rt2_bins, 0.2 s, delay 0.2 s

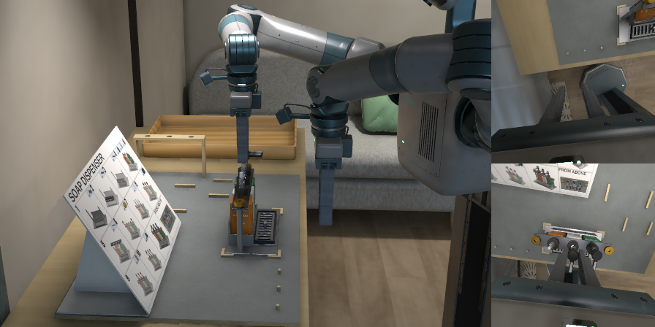R 496 -181 1056, 0 0 -100, -35 -94 0, 24. L 440 199 1068, 0 -1 -100, -35 -94 1, 40. Base. Camera 932 1351 1661, -26 -89 -37, -96 28 -1

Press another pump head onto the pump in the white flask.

0 128 127 125 128 128 128 255 128 128 128 128 128 128 176 128 128 128
